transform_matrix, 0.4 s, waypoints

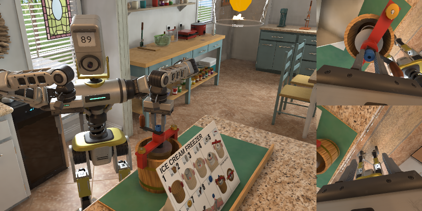R 397 -136 322, 0 0 -100, -9 -100 0, 69. L 424 201 281, 0 0 -100, -62 -78 0, 27. Base. Camera 1357 -123 824, -86 30 -41, 33 94 0
right matrix: 0.996 -0.092 0.002 0.397 -0.092 -0.996 0.004 -0.136 0.001 -0.004 -1.000 0.322; gripper: 0.069
left matrix: 0.784 -0.620 -0.003 0.424 -0.620 -0.784 0.001 0.201 -0.003 0.001 -1.000 0.281; gripper: 0.027
base: 0.000 0.000 0.000

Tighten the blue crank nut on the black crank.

right matrix: 0.995 -0.099 -0.002 0.397 -0.098 -0.995 0.001 -0.136 -0.002 -0.001 -1.000 0.322
left matrix: 0.144 -0.990 -0.001 0.425 -0.990 -0.144 0.003 0.200 -0.003 0.001 -1.000 0.281; gripper: 0.021
